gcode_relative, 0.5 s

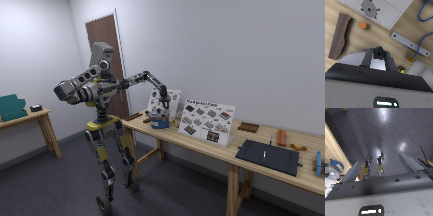R 499 -199 437, 0 0 -100, 0 -100 0, 110. L 305 510 150, -6 24 -97, 97 24 0, 33. Base. Camera 1328 -711 699, -63 71 -33, 77 64 -9

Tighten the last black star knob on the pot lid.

T2 G91 G1 X0.0 Y0.0 Z0.0 A0.0 B0.0 C0.0 S52.0
